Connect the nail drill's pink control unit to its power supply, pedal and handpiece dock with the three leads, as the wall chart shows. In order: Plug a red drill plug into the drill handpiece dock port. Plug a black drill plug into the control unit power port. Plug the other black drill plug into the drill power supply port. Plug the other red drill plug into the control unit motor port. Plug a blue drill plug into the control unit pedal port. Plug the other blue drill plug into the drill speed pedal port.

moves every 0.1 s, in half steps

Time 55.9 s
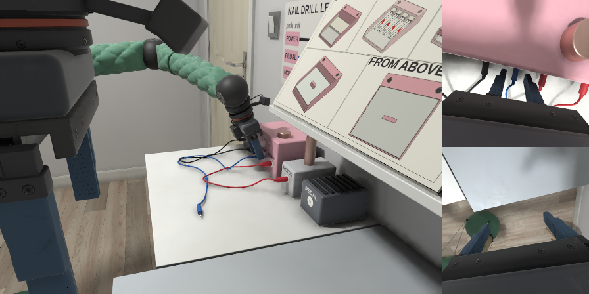C522 R474537296500600500526500403110e375537239 L526594466537592510527500404036e432525561

L493486500
L485462498
L473448481501508497510
L459454459501524495500
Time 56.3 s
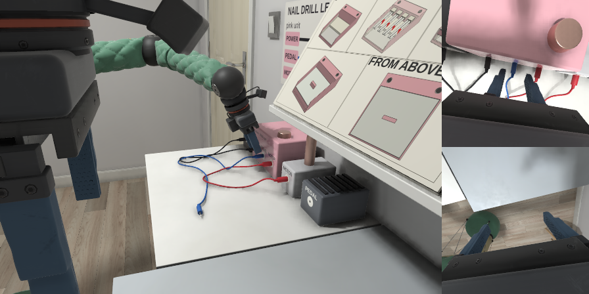C522 R474537296500600500526500403110e375537239 L523586463538592509523500403046e431522562

L446470432502542492500
L437486409500558488500
L433494395499568487500
L429496388496572486500
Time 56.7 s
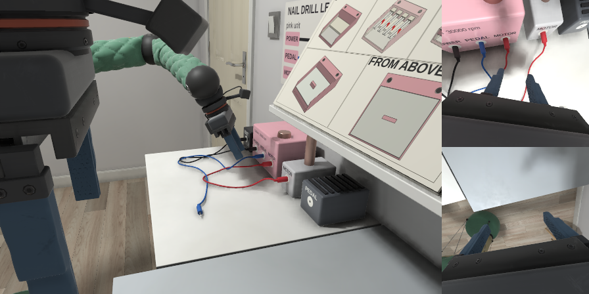C522 R474537296500600500526500403110e375537239 L510584443546588491479501402046e431521562

L426496386495572487500
L423498390493572488500
L424496391490570487500
L427494397488566488500e515524477
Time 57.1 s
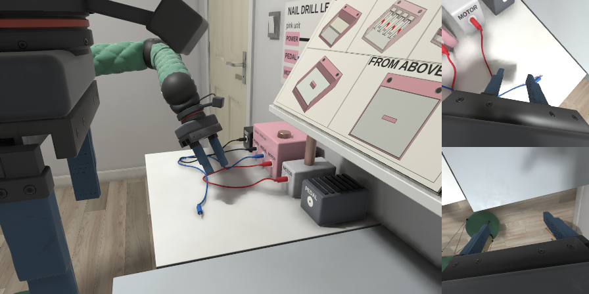C522 R474537296500600500526500403110e375537239 L495584419542582462433501426046e432525559

L437500409490558492500
L450512432492544495500
L467522457494530497500
L484530481
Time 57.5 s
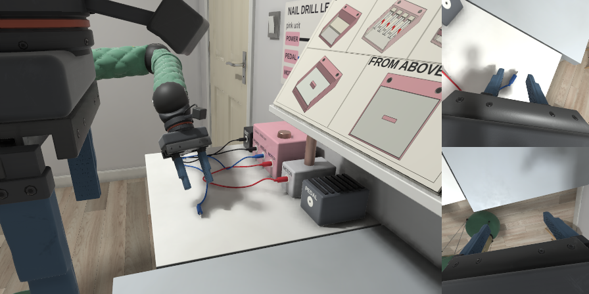C522 R474537296500600500526500403110e375538239 L486587406532579448415501448046e435530555

L496524498
hold
hold
hold
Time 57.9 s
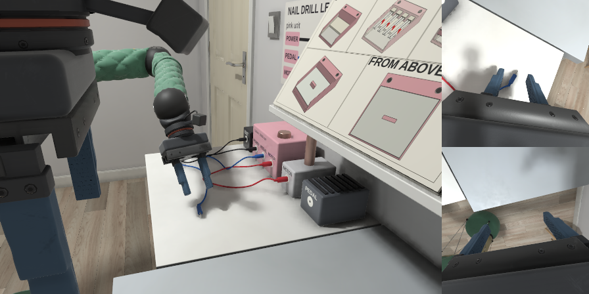C522 R474537296500600500526500403110e375538239 L486590406532579448415500448046e435532555

R497498502 L498516501500500500491
L497536502
L497542502
L497536502
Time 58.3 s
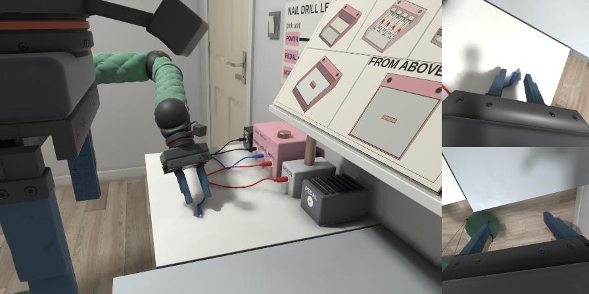C522 R474537296500600500526500403110e375538239 L486597406532579448415500448037e435536555

R498496501 L497526502
L497516502
L497510502
L497508502
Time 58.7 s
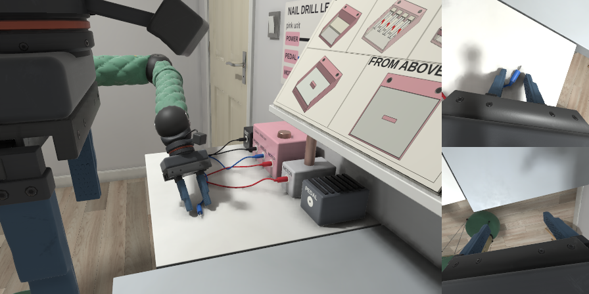C522 R474537296500600500526500403110e375538239 L486601406532579448415500448037e435539555

hold
hold
L497496499500500500463
hold
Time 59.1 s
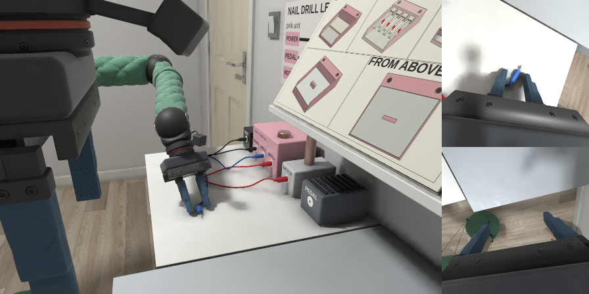C522 R474537296500600500526500403110e375538239 L486602406532579448415500448023e435540555

L498498501
hold
hold
hold
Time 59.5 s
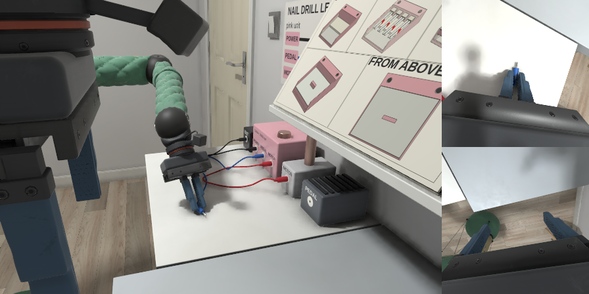C522 R474537296500600500526500403110e375538239 L486602406532579448415500448011e435540555

L498474501
L500450500
L516436495500488500500
L537440492500472500500
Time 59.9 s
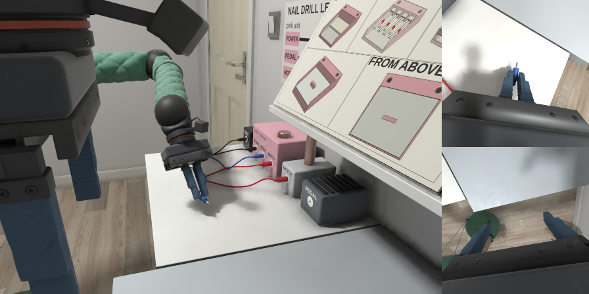C522 R474537296500600500526500403110e375538239 L488592405535579450418500443011e436535554

L562458487502454499500
L579478484503440501500
L587490481501436502500
L588490480500434500500
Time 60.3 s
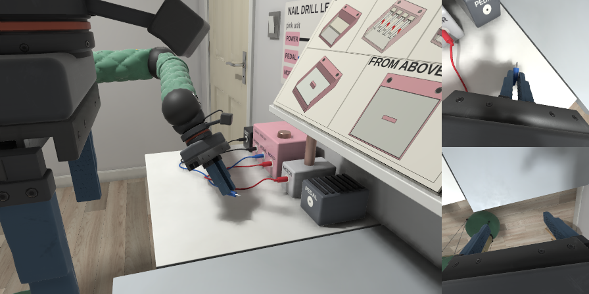C522 R474538296500600500526500403110e375538239 L506588402551580469449499414011e442532541

L584492485502434499500
L584494485502432499500
L578498486501434502500
L576500487501434502500
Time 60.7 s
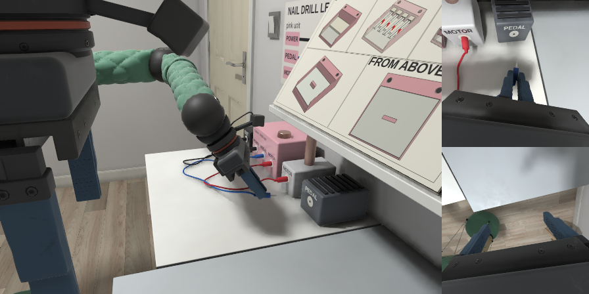C522 R474537296500600500526500403110e375538239 L524588398558581498496500400011e449531521

L571506490500442500500
L562512496502452499500
L550522505502472499500
L534526510500490500500
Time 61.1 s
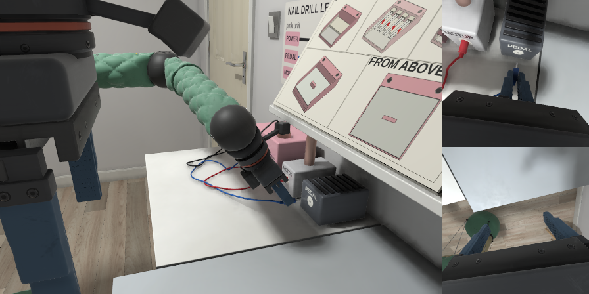C522 R474538296500600500526500403110e376538239 L536592397556581515524501403011e451533504

L526518513
L518504508499500498500
L509498504
hold
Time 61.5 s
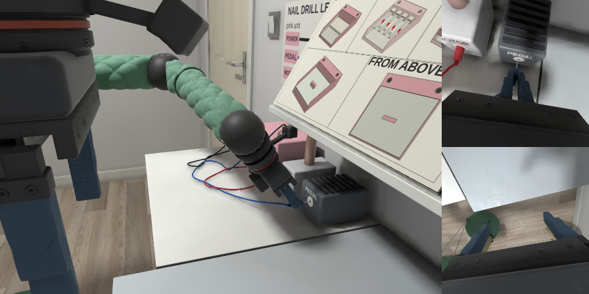C522 R474537296500600500526500403110e375538239 L540594399556581514525500403011e452534503

hold
hold
L498498501500498500500
L500496500499496503500
L503496501499496505500
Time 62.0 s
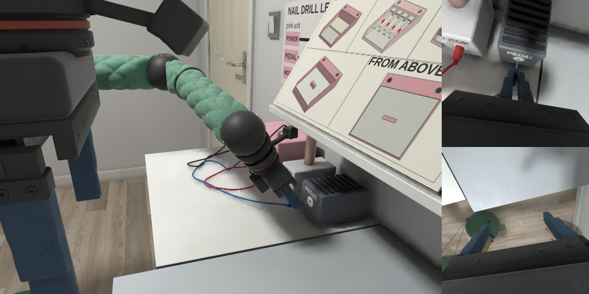C522 R474537296500600500526500403110e375538239 L540594398556582515526500403011e452534502

L504494502
L505494504
L506494503500500500500
L508496502
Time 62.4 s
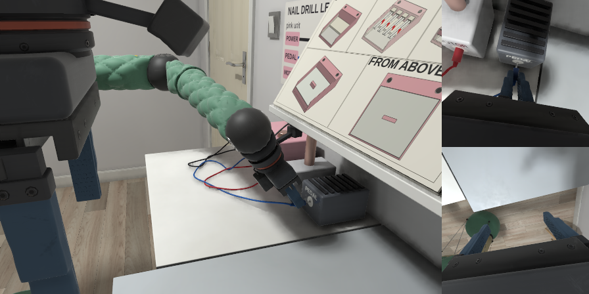C522 R474537296500600500526500403110e375538239 L542594399554583515527500404011e452534501

L509496504
L510498506
L512498505
L512496505
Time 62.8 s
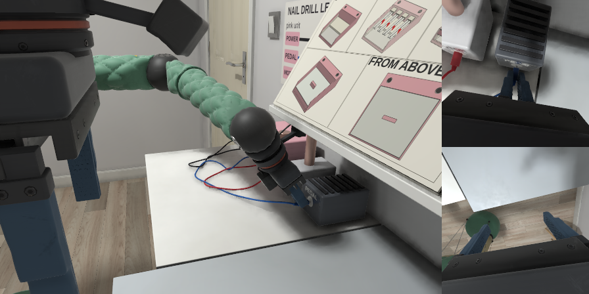C522 R474537296500600500526500403110e375538239 L543593399553583516527501404011e452535500

L515496505
L517498506
L517498506
L498496501500500500500
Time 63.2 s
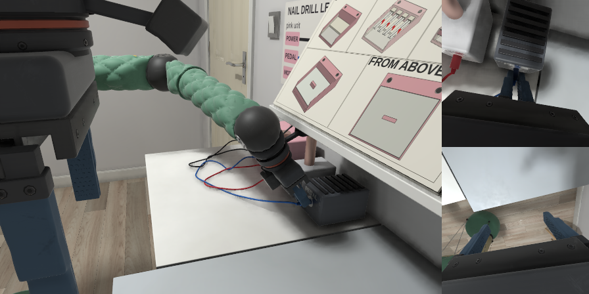C522 R474537296500600500526500403110e376538239 L545593399552584516527501404011e452535500

L498498501499500498500
hold
hold
hold
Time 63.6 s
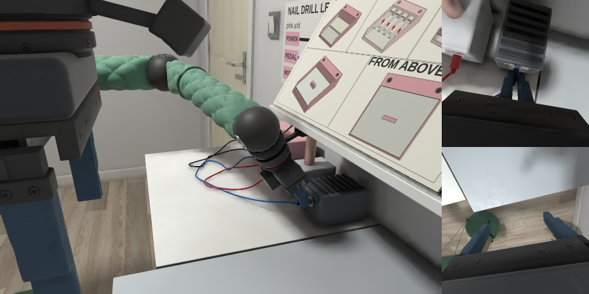C522 R474537296500600500526500403110e376538239 L545593399552584516527501404011e452535500

hold
hold
L501496502501500497500
L503498501
L504498502
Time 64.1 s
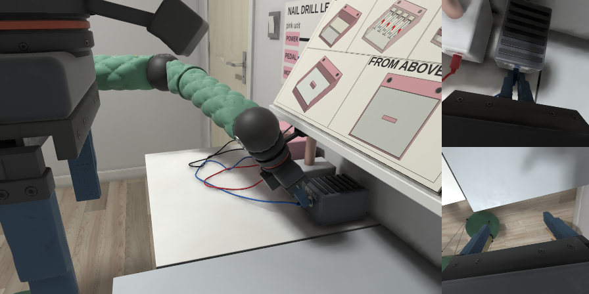C522 R474537296500600500526500403110e375538239 L545594399553583516527501404011e452534500

L506498503
L509498504
L512498505
hold
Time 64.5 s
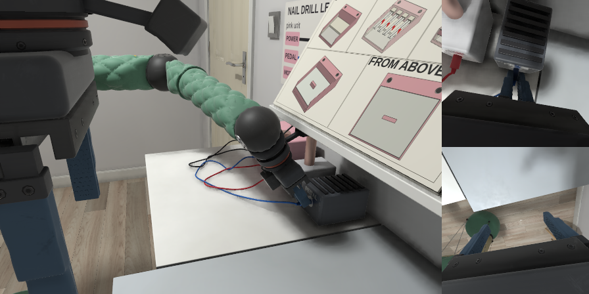C522 R474537296500600500526500403110e375538239 L545593399552584516527502404011e452535499

L515498505
hold
hold
hold
L506498503
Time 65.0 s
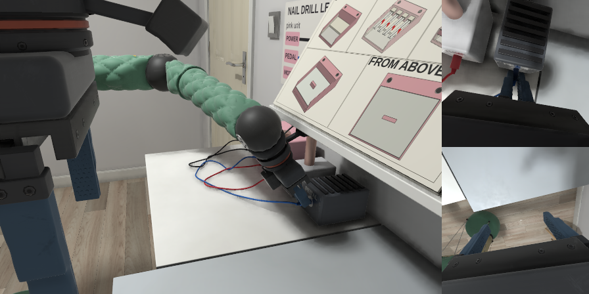C522 R474537296500600500526500403110e376538239 L545593399551584516527502404011e452535499

L496498500
L487498498
L477498497
L471496494
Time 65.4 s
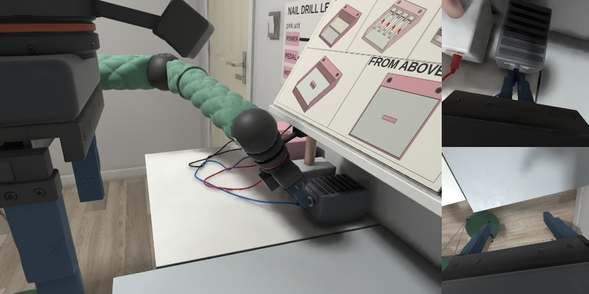C522 R474538296500600500526500403110e376538239 L544594399555582516527501404011e452534501

L468496493
hold
hold
L498498501
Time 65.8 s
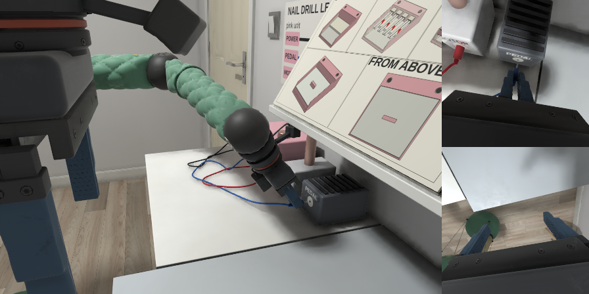C522 R474537296500600500526500403110e375538239 L540593398553583516527501404011e452534501

hold
L497496502
L499494503498502501500
L503496505
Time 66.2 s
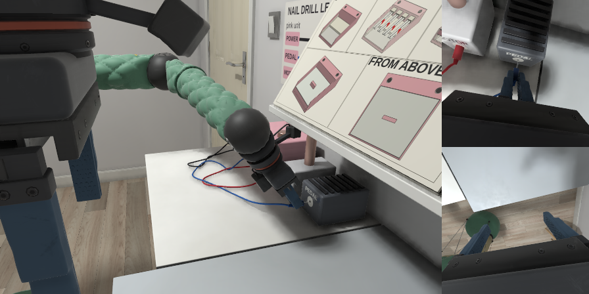C522 R474537296500600500526500403110e375538239 L540594398553583515527501404011e452534501

L508498505499502503500
L509498504
L509496504
L509496504
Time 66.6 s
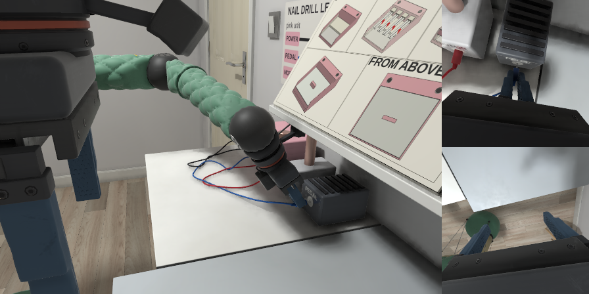C522 R474537296500600500526500403110e375538239 L542594399552584515526501403011e452534501

L509496504
L512498505
L512498505
L515498505
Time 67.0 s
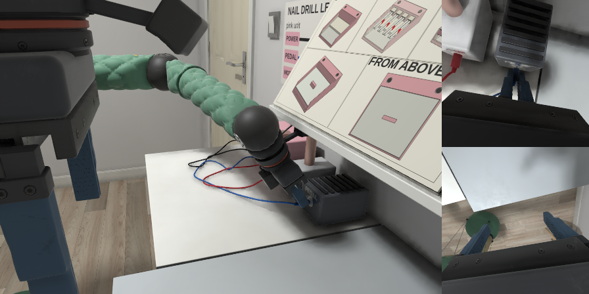C522 R474537296500600500526500403110e375538239 L544594399551585515526501403011e452534500

L515498505
L512496505
L498498501499500498500
hold
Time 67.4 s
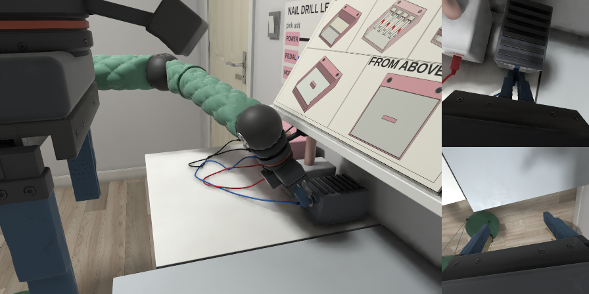C522 R474537296500600500526500403110e375538239 L545594400551585515526501404011e452534500

L498498501
hold
hold
hold
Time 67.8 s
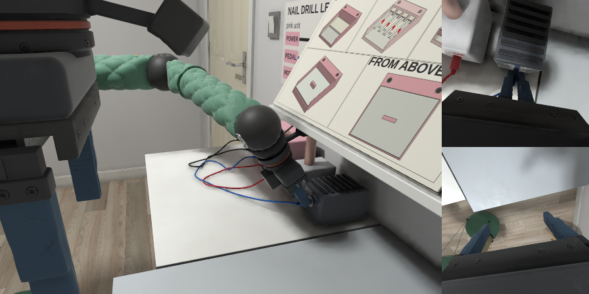C522 R474537296500600500526500403110e375538239 L545594400551585515526501404011e452534500

L498496501501500497500
hold
L497496502
hold
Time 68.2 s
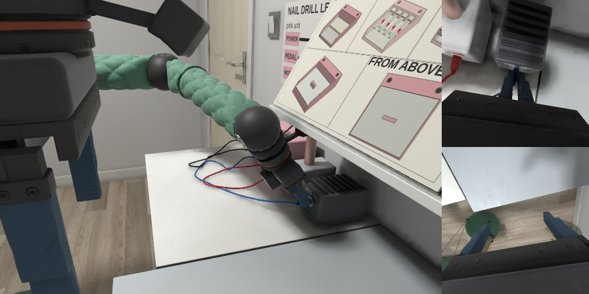C522 R474538296500600500526500403110e375538239 L545594400552584515526501403011e452534500

hold
L497496502500500500525
hold
hold
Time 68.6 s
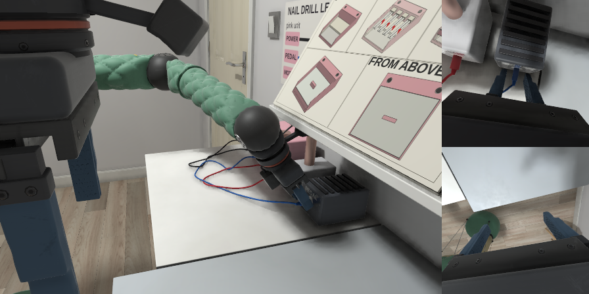C522 R474537296500600500526500403110e375538239 L544594400552584515526501403036e452534501

hold
L493488500
L483472499
L472456496499500498524
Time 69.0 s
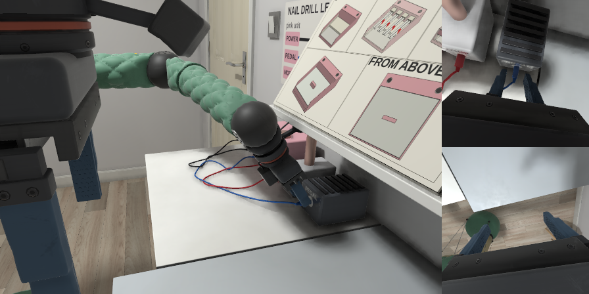C522 R474538296500600500526500403110e375538239 L542590399552584515526501403036e452533501

L462446490
L448444487
L428444480
L413444479
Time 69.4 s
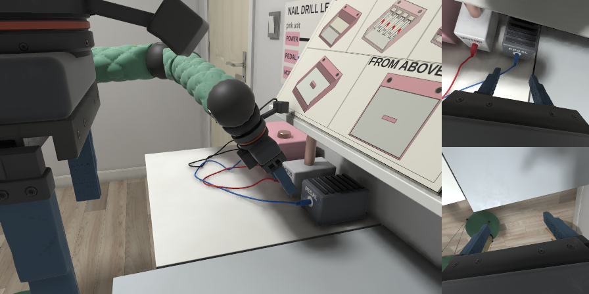C522 R474537296500600500526500403110e375538239 L530579395553584514526500403060e451525504

L408446478e498478497
L412448478e499484491
L418450479
L432458482
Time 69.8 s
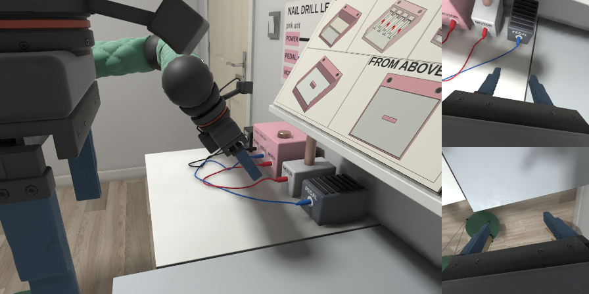C522 R474537296500600500526500403110e375538239 L512568390553584514526500403060e451519505

L453472488
L474482495
hold
L497496502
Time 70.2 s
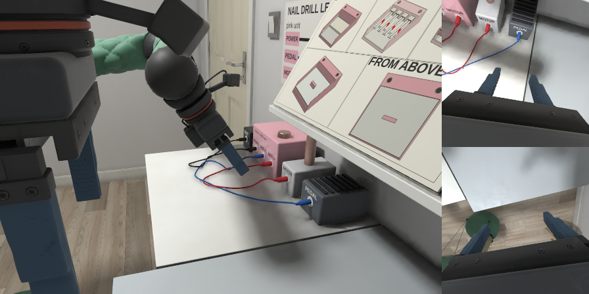C522 R474537296500600500526500403110e376538239 L507566389553584515526500403060e450517505

hold
hold
hold
hold
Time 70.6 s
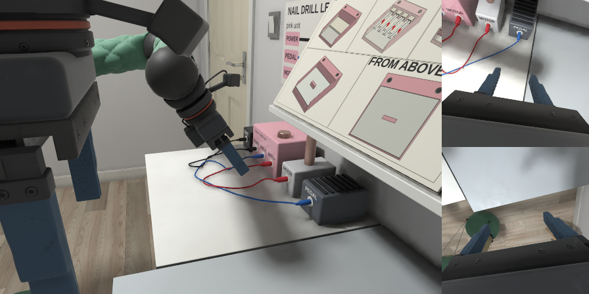C522 R474537296500600500526500403110e375538239 L507566389553584515526500403060e450517505

hold
hold
hold
hold
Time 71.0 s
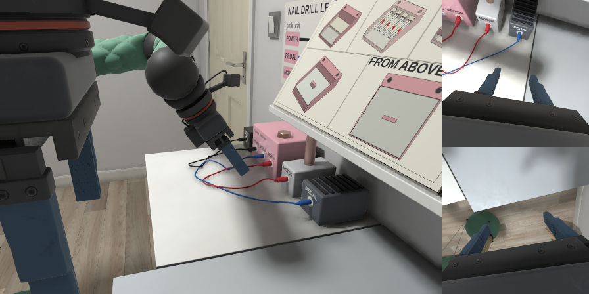C522 R474537296500600500526500403110e375538239 L507566389553584515526500403060e450517505

done
